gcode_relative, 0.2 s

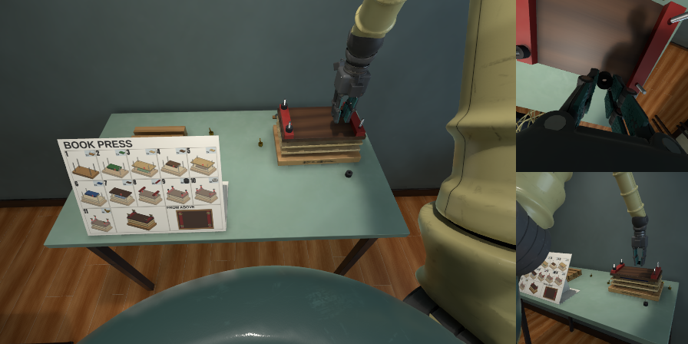R 677 -435 213, 0 0 -100, -19 -98 0, 23. Head -14 52. Camera 123 -19 722, 60 -15 -78, -25 -97 0

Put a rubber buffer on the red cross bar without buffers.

G91 G1 X26.8 Y-25.9 Z8.0 A0.0 B0.0 C0.0 S0.4
